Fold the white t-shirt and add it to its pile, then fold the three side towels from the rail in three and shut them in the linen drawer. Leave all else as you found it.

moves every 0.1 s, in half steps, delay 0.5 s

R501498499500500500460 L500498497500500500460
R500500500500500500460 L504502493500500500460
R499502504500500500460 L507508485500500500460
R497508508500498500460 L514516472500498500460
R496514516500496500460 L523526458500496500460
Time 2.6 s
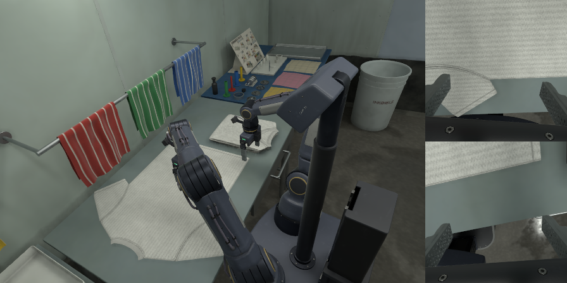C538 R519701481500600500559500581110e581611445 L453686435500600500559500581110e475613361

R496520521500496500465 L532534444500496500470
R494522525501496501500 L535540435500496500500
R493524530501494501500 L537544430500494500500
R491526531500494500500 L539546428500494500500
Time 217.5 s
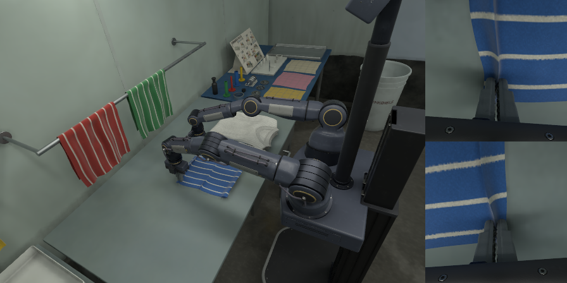C538 R453736532499600501413499549003e526655512 L429736479500600500588500452003e481646430

hold
hold
R506506497500498500490 L504504499500500500490
hold
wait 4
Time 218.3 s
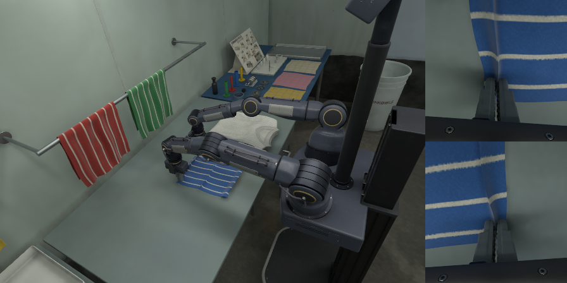C538 R453736532499600501413499549003e526655511 L429736479500600500588500452003e481646430

hold
R506502500499500499500 L504502499
R507498499 L506498497
R509492497 L506492497
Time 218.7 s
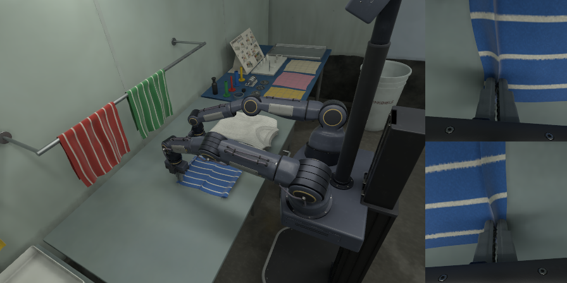C538 R453736532499600501412499548003e526654512 L429736479500600500588500452003e481646430

R509484497 L506484497
R507472496 L507474496
R510466496 L511470494
R514460494 L514462492
R517454492 L517458492
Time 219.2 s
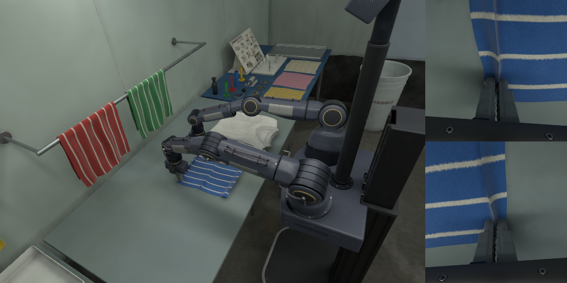C538 R453736532500600500412500548003e526655512 L429736479500600500588500452003e481645430

R523448489 L521452487
R530448488 L527454485499500501500
R534452483 L531456483500500503500
R537454481 L534458483
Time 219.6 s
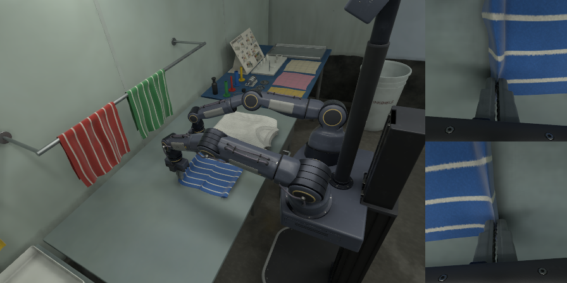C538 R454732532500600500412500548003e527648513 L430732479500600500588500452003e481641429

R538460479500500503500 L537460481501500501500
R541464479 L541464479501500501500
R547470476501500501500 L545470478501500501500
R550474474501500501500 L550474476501500501500
